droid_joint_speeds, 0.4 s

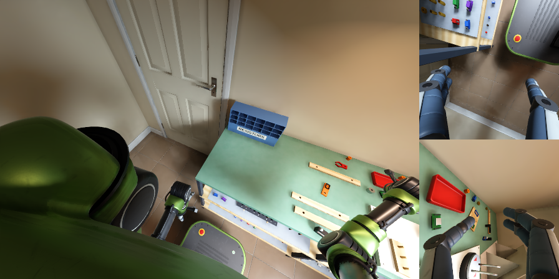R joints 32 31 77 -4 -71 21, 704 -660 967, 66 -72 -23, 4 -28 96, 49, tips 0 -34 145, 12 33 146, -12 32 146. L joints 9 -38 124 0 -110 0, 204 240 705, 25 4 -97, -95 -15 -26, 126, tips 0 75 145, 12 -74 147, -12 -74 147. Torso joints 579. Base. Camera 98 33 1577, 54 28 -79, 46 -89 0

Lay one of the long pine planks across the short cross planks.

[-0.11, 0.10, -0.14, 0.18, 0.06, 1.27, 0.60, 0.000, 0.000, 0.000, 0.000, 0.000, 0.000, 0.000, 0.000, 0.000, 0.00, 0.00, 0.00, 0.00, 0.00, 0.00, 0.00, 0.000, 0.000, 0.000, 0.000, 0.000, 0.000, 0.000, 0.000, 0.000, 0.000, 0.000, 0.000, 0.000]
